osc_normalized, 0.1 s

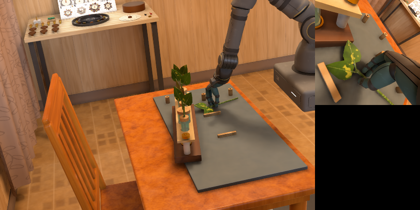R 409 -140 28, -2 18 -98, 42 -89 -17, 14, tips 13 26 104, 18 52 105, 4 52 105. Base. Camera 752 1483 845, -6 -90 -43, -99 12 -11

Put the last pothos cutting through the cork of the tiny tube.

[0.000, 0.001, -0.004, 0.000, 0.000, 0.000, 0.66, 0.000, 0.000, 0.000, 0.000, 0.000, 0.000, 0.000, 0.000, 0.000, 0.000, 0.000, 0.000]
